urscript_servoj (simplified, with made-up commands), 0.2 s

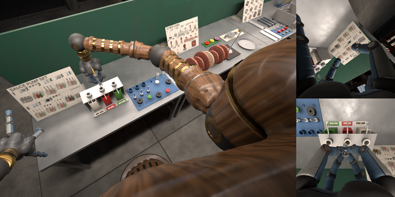R joints 17 68 -78 76 65 -96 9, 755 2 1093, -1 -1 -100, 68 73 -1, 17, tips 0 -18 178, 18 0 179, 0 18 179, -18 0 178. L joints 100 77 -125 133 9 -46 -23, 570 440 1082, 75 2 -66, -3 100 0, 57, tips 0 39 179, 146 0 158, 0 -38 179, -145 0 158. Torso joints 544. Base. Camera 97 -30 1773, 45 -25 -86, -48 -88 0
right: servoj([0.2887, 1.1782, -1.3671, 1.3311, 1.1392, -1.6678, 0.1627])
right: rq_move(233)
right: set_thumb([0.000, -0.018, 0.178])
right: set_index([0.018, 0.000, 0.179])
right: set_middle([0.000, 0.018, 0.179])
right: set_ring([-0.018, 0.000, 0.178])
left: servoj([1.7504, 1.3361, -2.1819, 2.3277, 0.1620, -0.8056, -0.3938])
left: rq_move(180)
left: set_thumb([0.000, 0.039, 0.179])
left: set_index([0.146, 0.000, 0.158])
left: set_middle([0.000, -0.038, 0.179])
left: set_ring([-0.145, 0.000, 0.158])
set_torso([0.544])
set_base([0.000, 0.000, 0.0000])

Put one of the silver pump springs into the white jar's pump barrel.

right: servoj([0.1818, 1.1927, -1.3553, 1.2551, 1.1411, -1.6440, 0.1953])
right: rq_move(253)
right: set_thumb([0.000, -0.013, 0.175])
right: set_index([0.008, 0.000, 0.175])
right: set_middle([0.001, 0.009, 0.174])
right: set_ring([-0.010, 0.000, 0.174])
left: set_middle([0.000, -0.039, 0.179])
left: set_ring([-0.146, 0.000, 0.158])
set_base([0.000, 0.000, 0.0001])
